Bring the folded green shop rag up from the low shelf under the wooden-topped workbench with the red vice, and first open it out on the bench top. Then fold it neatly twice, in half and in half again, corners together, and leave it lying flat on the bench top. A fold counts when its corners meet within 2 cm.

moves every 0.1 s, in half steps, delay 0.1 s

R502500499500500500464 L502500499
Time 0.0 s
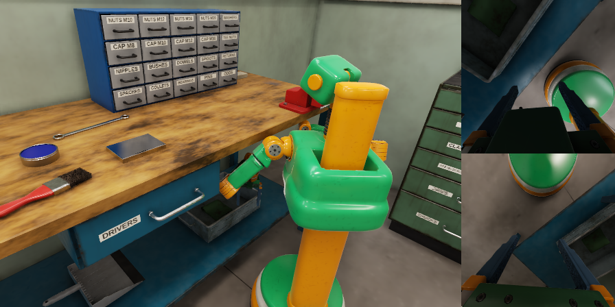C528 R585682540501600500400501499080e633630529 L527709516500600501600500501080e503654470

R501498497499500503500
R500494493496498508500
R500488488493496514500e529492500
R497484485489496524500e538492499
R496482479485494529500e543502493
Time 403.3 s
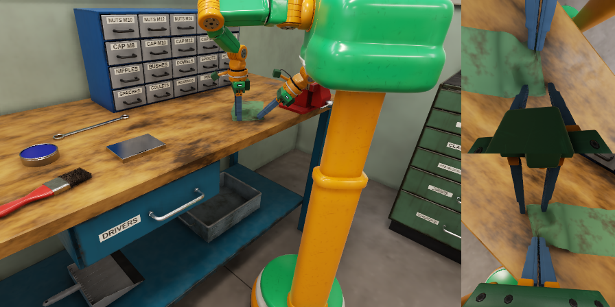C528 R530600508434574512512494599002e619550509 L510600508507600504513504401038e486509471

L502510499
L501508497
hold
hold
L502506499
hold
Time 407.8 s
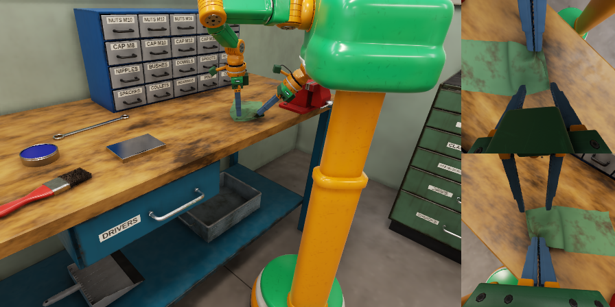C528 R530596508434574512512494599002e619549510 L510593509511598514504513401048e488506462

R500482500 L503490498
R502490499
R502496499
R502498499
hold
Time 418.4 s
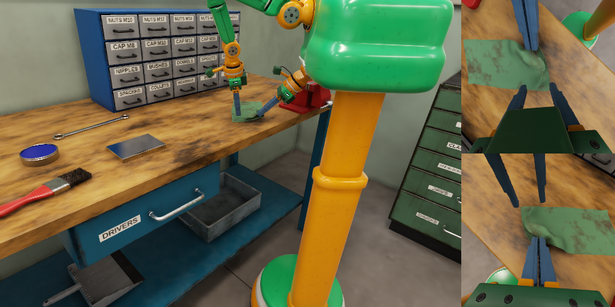C528 R530598508434574513512494599002e619550509 L509591506513596523508522403045e491486477

hold
hold
hold
hold
hold
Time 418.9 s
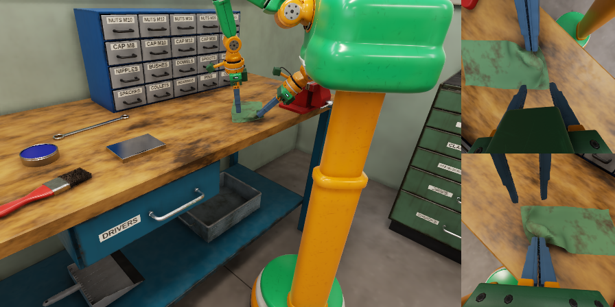C528 R530598508434574512512494599002e619550509 L509589506513597518507517402045e493483482

L503504505499500503524
L503508512497500507500
L504514521495498511500
L505518526495496511500e492530524
L505520523495496511500e489534517
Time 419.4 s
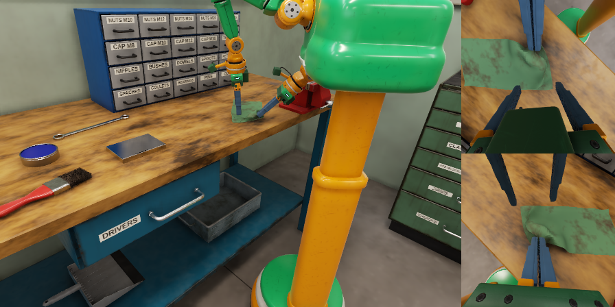C528 R530598508434574513512494599002e619550509 L510591509509598516506515401069e492485486

L504520517498498508500e492532513
L502518511501498504500e493528507
L503516505e493524500
L504512502e494518499
L503508501e497512499
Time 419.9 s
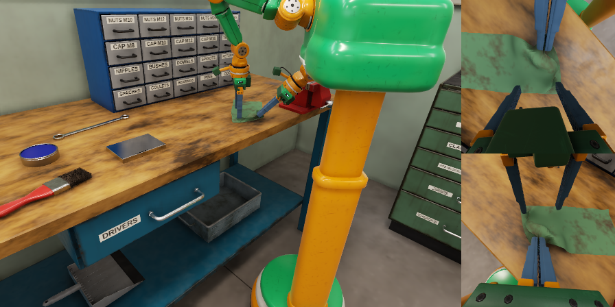C528 R530598508434574512512494599002e619550509 L510597513503599513508513401069e490493489

L502504499e498508497
L502502499
hold
hold
hold
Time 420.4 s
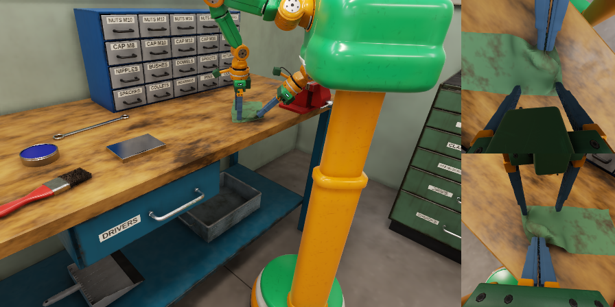C528 R530598508434574512512494599002e619550509 L510598514503599514508513401069e489495489

L503502501
L503506501
L503506501
L502504499
L501504497500502500500
L498502497500506500500
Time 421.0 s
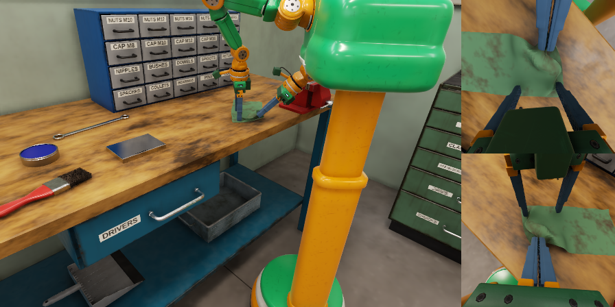C528 R530598508434574512512494599002e619550509 L510599514503599514508513401069e489497488

L495502496501508502500
L492502496501510502500
L489502495500512500500
L488500496500512500500
L487500494501512502500
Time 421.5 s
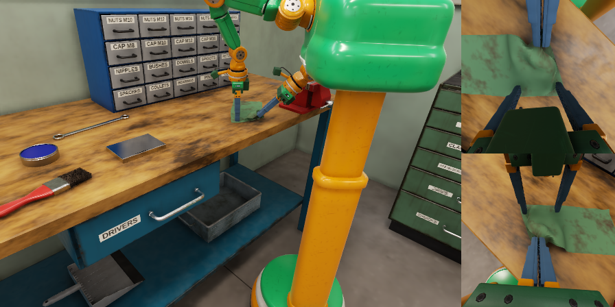C528 R530598508434574512512494599002e619550509 L509600514504599513500513401068e490495490

L488502493501512502500
L491500494501512502500
L491500494501512502500
hold
hold
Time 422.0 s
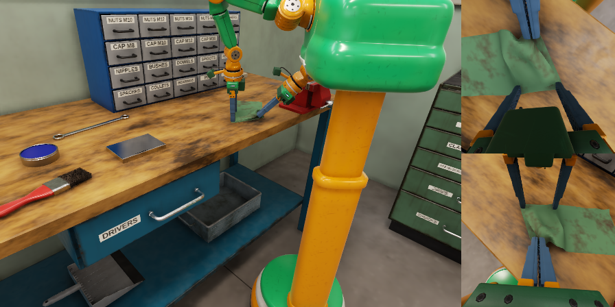C528 R530598508434574512512494599002e619550509 L506600513505599513490513401068e491493491

hold
L504500499
L507500500
L509500499
L509500499
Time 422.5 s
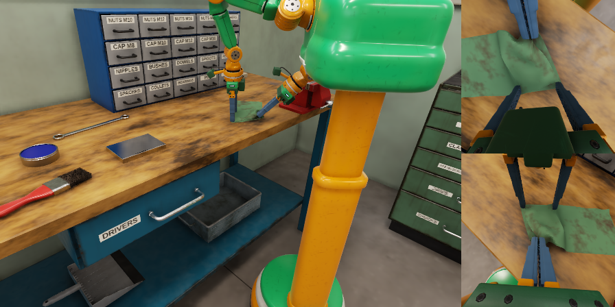C528 R530598508434574512512494599002e619550509 L506600513505599513489513402069e491493491

L506492498502498499500
L504482495502496496500
L505472489507492493500
L511468483511488491500
L516472480511484488500
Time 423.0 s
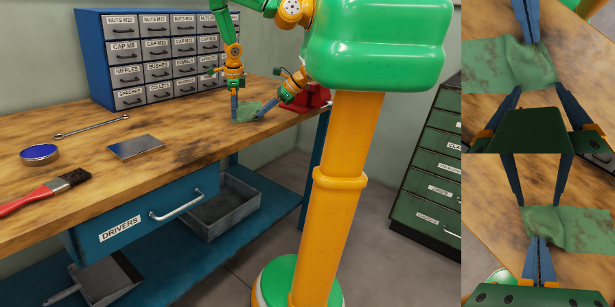C528 R530598509434574512512494599002e619550509 L507595512508598517494517402069e491490488

L518476481511484488500
L516488487507490493500
hold
L503500498499500498500
hold
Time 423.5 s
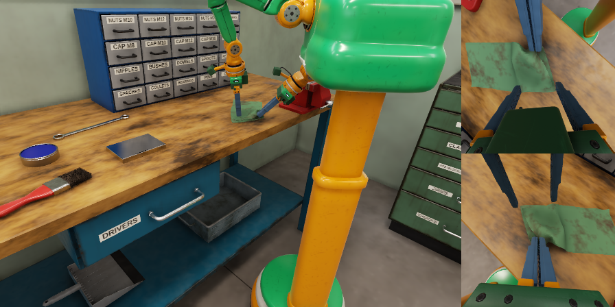C528 R530598508434574512512494599002e619550509 L510591509512596525504524403069e490488477

hold
L502500496498506501472
L501502494498514504500
L501504494496524505500
L500504493496530505500
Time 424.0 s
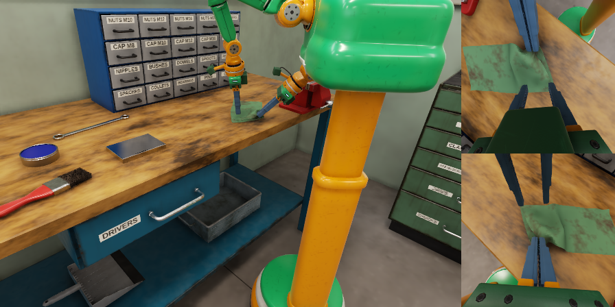C528 R530598508434574512512494599002e619550509 L509592508513597522497522403041e490487480

L500506493496532505500
L502506492494532506500
L501504490494532506500
L499504491494532506500
L500504493496532508500
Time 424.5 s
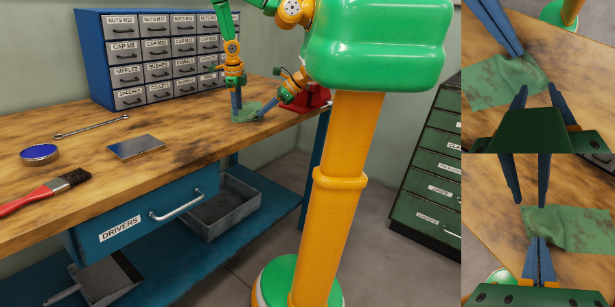C528 R530598508434574512512494599002e619550509 L509593507513598513467516407041e493485489

L500504493496532508493
L500506493496532505500
L500508493496532505500
L502510492498532508500
L502512492498532508500
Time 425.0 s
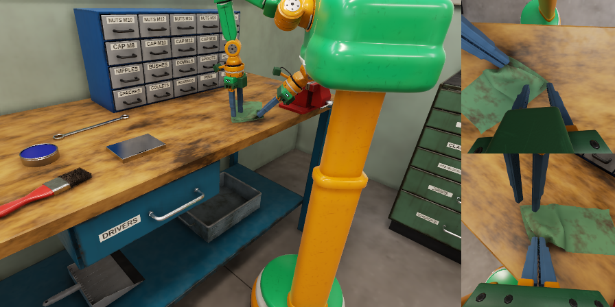C528 R530598508434574512512494599002e619550509 L509595505510599505439510421034e496486497

L504512492500532507500
L504512492500530507500
L504510492500524507500
L503508493501518504500
hold
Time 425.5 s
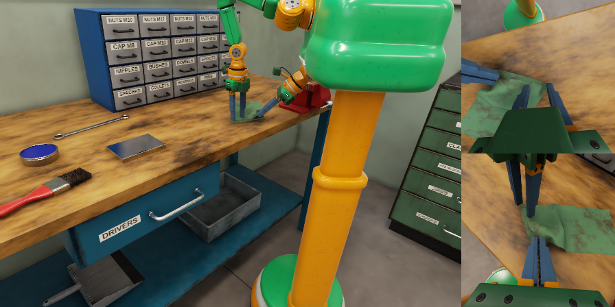C528 R530598508434574512512494599002e619550509 L509599504503600502420504440034e496489501

L502500499500502500500
hold
hold
hold
L504502502
L506504506
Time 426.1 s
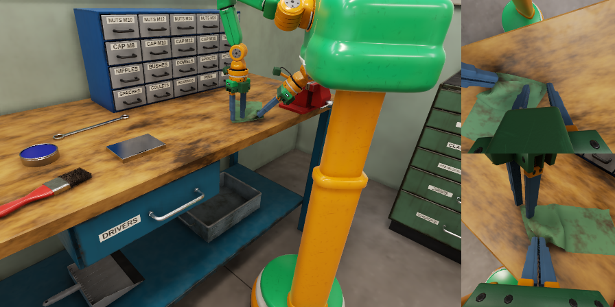C528 R530598508434574512512494599002e619550509 L510599504503600502419504442034e496490502

L507506503
L506508501
L502508499
L502506499
L503506498
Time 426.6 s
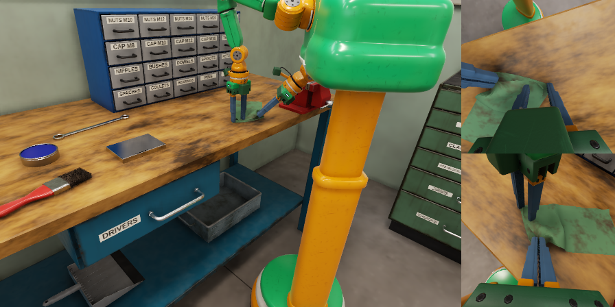C528 R530598508434574512512494599002e619550509 L510601505503600502419504442034e497492503

hold
L502504499500500500497
L502504499500500500496
hold
L501504497500500500503
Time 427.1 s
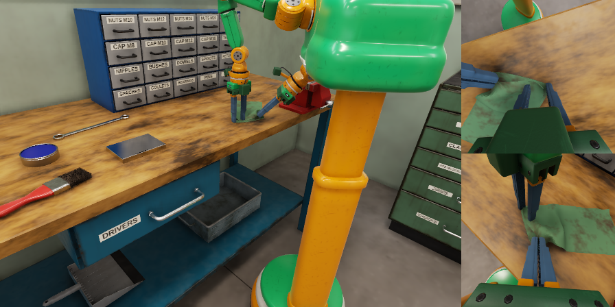C528 R530598508434574512512494599002e619550509 L510601505503600502419503442030e497492504

hold
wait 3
L502502499
L502502499501500497500
L502502499502500496494
L502502499502500499500
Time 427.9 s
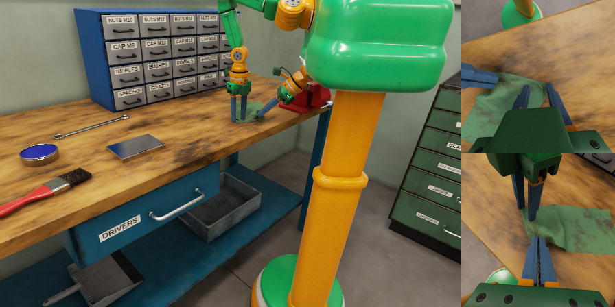C528 R530598508434574512512494599002e619550509 L510601505503600502419504442033e496492503

L504502499500500500495
L506502501
L507502503502500499497
L508502502
hold
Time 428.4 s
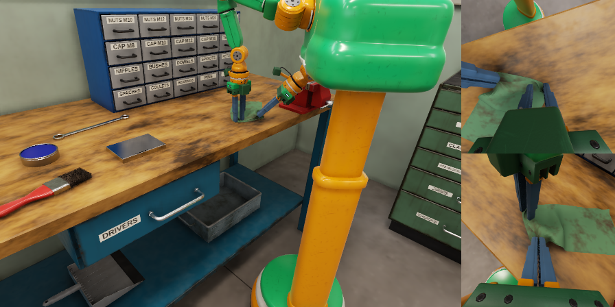C528 R530598508434574512512494599002e619550509 L511601505504600503419505442019e496492503

L504504499
hold
hold
hold
L502498499502500499505
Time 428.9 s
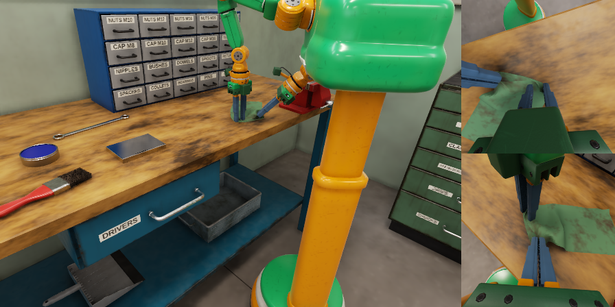C528 R530598508434574512512494599002e619550509 L511601506504600503419505442019e496492503

L502492499501498497517
L502484499499492496500
L503478501501484494500
L501478502500474493500
L501480502501468490500
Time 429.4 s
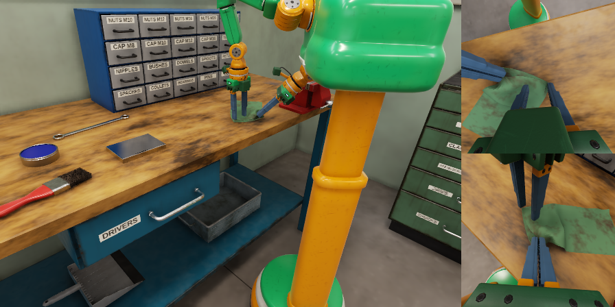C528 R530598508434574512512494599002e619550509 L511597506508600504424509435036e496489501

L499480503502468489500
L499482503503468491530
R501496497 L501486502506468491500
R501494497 L504492499511468491500
R501492497 L507494500512470490500
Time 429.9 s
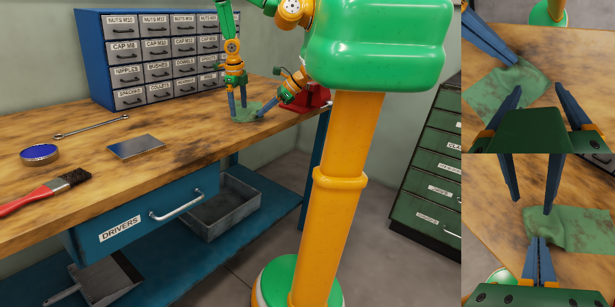C528 R530598508434574512512494599002e619550509 L511593507515598512449518416066e495485493

R499490496 L509496499513470491500
R499488496 L509496499513470491500
R501490497 L510496501513470491500
R501492497 L508496502513470491500
R501490497 L509496499513472491500
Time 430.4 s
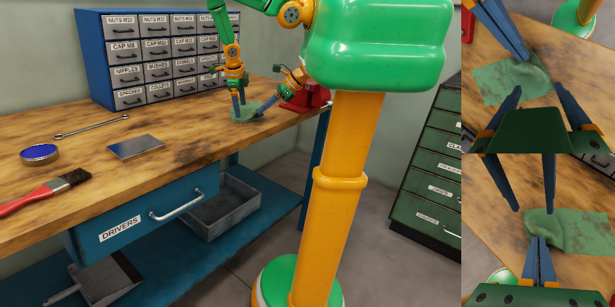C528 R529595508434574512512494599002e619549510 L512591508518594529477533408066e490488475

R499490496 L507496500515470490500
R499490496 L507496500513470491500
R501492497 L506496498509476492500
L506496498507484493500
R502498499 L504498499505492497500
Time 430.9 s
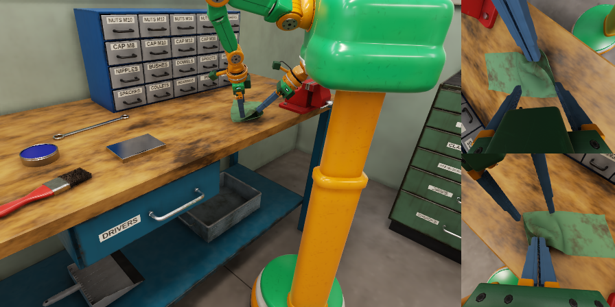C528 R529593507434574512512494599002e618549510 L513590508517588545503545411066e490494459

hold
hold
hold
hold
L506504498503498501506
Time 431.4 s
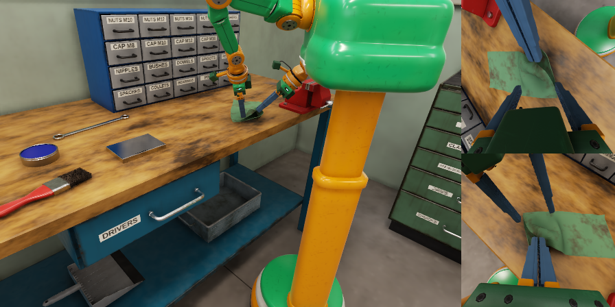C528 R529593507434574512512494599002e618549510 L513590508516587546506546411066e491495456

L509508496506496501500
L514510496508496502500
L518512495511494502500
L519512497510496501500
L516508499507498500500
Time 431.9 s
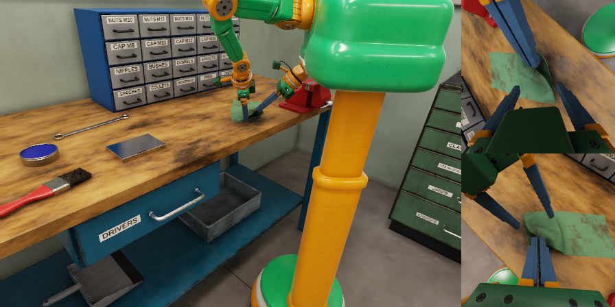C528 R529593507434574512512494599002e618549510 L516593508513584553509553415072e493501450

L509504499
hold
hold
L504502502497498499500
L508504504496498498500
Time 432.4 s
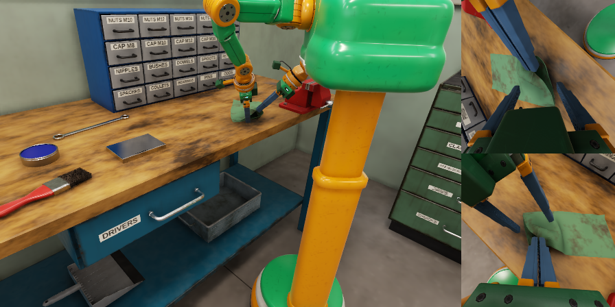C528 R529593507434574512512494599002e618549510 L518594508513583555509554416072e494505447

L508502509496500498500
L505502516
L505500518
L499498517501500502500
L493498512
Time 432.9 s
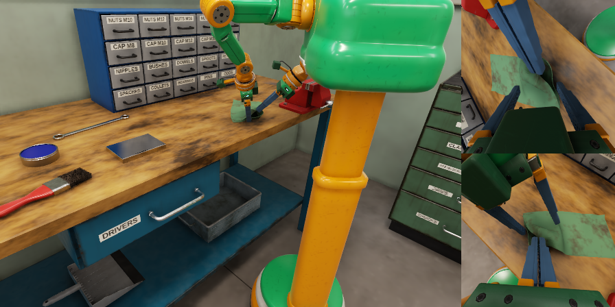C528 R529593507434574513512494599002e618549510 L519594511513584553510552415072e491506452

L489500509
L484500505
L481498503
L482498502
L483500499
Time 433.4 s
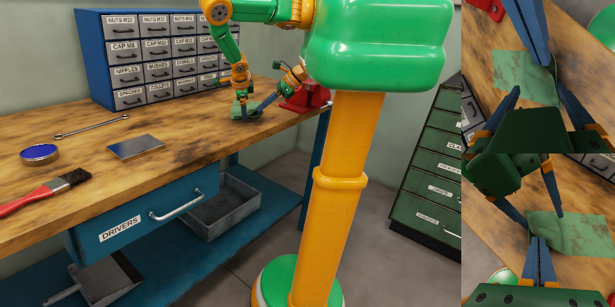C528 R529593507434574512512494599002e618549510 L514594513513584553510552415072e490504454

L487500499
L490500499
hold
hold
hold
L501502497496500501488
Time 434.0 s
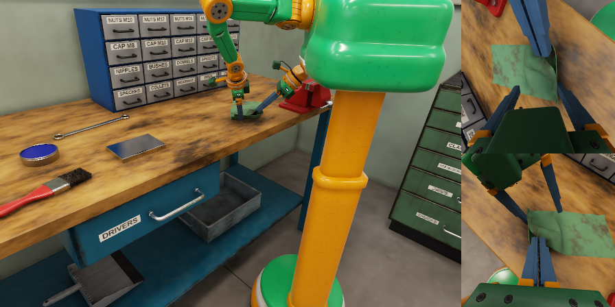C528 R529593507434574512512494599002e618549510 L511594513513584553510552415072e491503454

L498506497490500499476
L499508496486500500500
L500510493483500499487
L499510491483500499500
L501510490483500499489
